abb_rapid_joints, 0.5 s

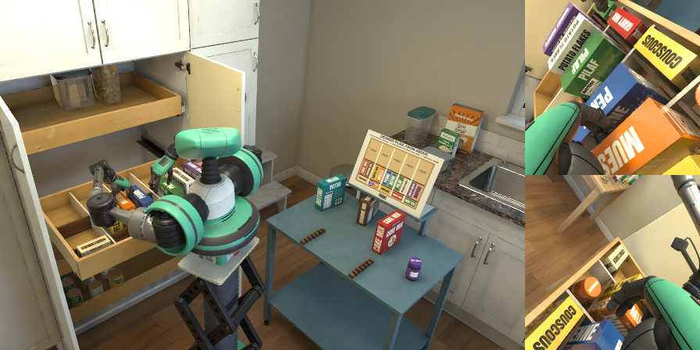R joints 41 66 -30 126 92 -74 -36, 390 -171 1142, 21 -4 -98, 16 99 -1, 59, tips 15 10 124, 23 83 125, 6 83 125, -10 40 66, -22 39 59. L joints 84 6 -86 52 106 -67 -74, 553 -79 1062, 24 4 -97, 33 93 13, 47, tips 16 -17 124, 24 -79 125, 6 -79 125, -10 -41 57, -22 -41 51. Torso joints 386. Base. Camera -736 1046 2153, 40 -77 -50, -88 -48 4
T_ROB_R: MoveAbsJ [40.9,65.5,-30.0,126.1,91.7,-73.7,-35.6], vmax, fine, tool0;
T_ROB_R: g_MoveTo 58.5;
T_ROB_R: Set_thumb [15.0,9.9,124.2];
T_ROB_R: Set_index [23.3,83.3,125.4];
T_ROB_R: Set_middle [6.4,83.5,125.0];
T_ROB_R: Set_ring [-9.6,39.8,65.9];
T_ROB_R: Set_little [-21.6,39.3,59.0];
T_ROB_L: MoveAbsJ [84.2,5.7,-85.7,52.0,106.2,-66.7,-73.6], vmax, fine, tool0;
T_ROB_L: g_MoveTo 47.0;
T_ROB_L: Set_thumb [15.5,-17.2,124.4];
T_ROB_L: Set_index [23.9,-79.3,125.5];
T_ROB_L: Set_middle [6.0,-79.0,125.1];
T_ROB_L: Set_ring [-10.1,-41.3,56.7];
T_ROB_L: Set_little [-21.8,-41.4,51.4];
Set_torso [386.0];
Set_base [0.0,0.0,0.0];

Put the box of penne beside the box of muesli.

T_ROB_R: MoveAbsJ [41.0,65.4,-30.0,126.0,91.7,-73.8,-35.6], vmax, fine, tool0;
T_ROB_R: g_MoveTo 58.4;
T_ROB_R: Set_thumb [14.6,9.6,124.0];
T_ROB_R: Set_index [23.3,83.4,125.3];
T_ROB_R: Set_middle [6.5,83.5,124.7];
T_ROB_R: Set_ring [-9.6,39.9,65.4];
T_ROB_R: Set_little [-21.5,39.3,59.1];
T_ROB_L: MoveAbsJ [84.0,6.0,-85.8,52.4,106.0,-66.4,-73.0], vmax, fine, tool0;
T_ROB_L: g_MoveTo 49.3;
T_ROB_L: Set_thumb [15.1,-16.0,124.4];
T_ROB_L: Set_index [23.7,-80.3,125.4];
T_ROB_L: Set_middle [6.2,-80.1,125.1];
T_ROB_L: Set_ring [-9.9,-41.1,56.3];
T_ROB_L: Set_little [-21.5,-41.7,50.5];
Set_base [0.1,0.0,0.0];
